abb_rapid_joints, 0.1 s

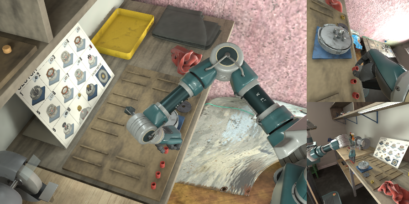R joints 114 35 -123 101 -71 106 3, 460 -199 66, 0 0 -100, -58 -82 0, 4, tips 15 32 124, 16 58 126, 6 44 67, -10 41 60, -22 40 54. Torso joints 625. Base. Camera 246 503 1084, 24 -64 -73, -94 -35 0
MoveAbsJ [114.3,34.8,-123.3,101.3,-71.4,105.8,2.6], vmax, fine, tool0;
g_MoveTo 4.4;
Set_thumb [15.0,31.8,124.4];
Set_index [15.7,58.4,125.9];
Set_middle [6.5,44.1,66.7];
Set_ring [-9.8,41.0,59.5];
Set_little [-21.6,40.2,53.7];
Set_torso [624.8];
Set_base [0.0,0.0,0.0];

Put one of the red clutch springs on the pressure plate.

MoveAbsJ [115.3,36.3,-123.4,99.8,-72.0,107.2,-0.1], vmax, fine, tool0;
g_MoveTo 0.0;
Set_thumb [15.2,38.4,122.7];
Set_index [16.7,51.6,123.9];
Set_middle [6.4,43.9,66.4];
Set_ring [-9.9,41.1,59.4];
Set_little [-21.3,40.3,53.6];
Set_base [0.1,0.1,0.0];
